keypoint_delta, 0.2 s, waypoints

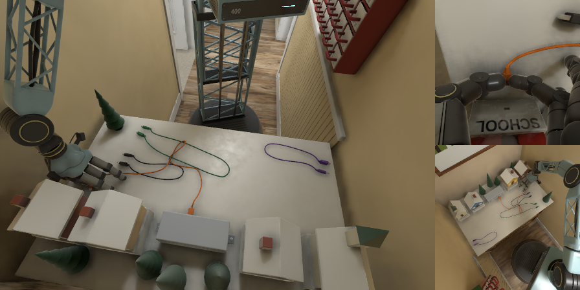R -413 662 269, 11 99 -12, 99 -12 -9, 3, tips 0 -15 158, 30 94 176, 0 12 161, -30 95 176. Base. Camera 676, 2 84 54, 100 -2 0

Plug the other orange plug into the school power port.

R500503503505500501496501501t500504498i500500500m500494497r500500500 B500500500
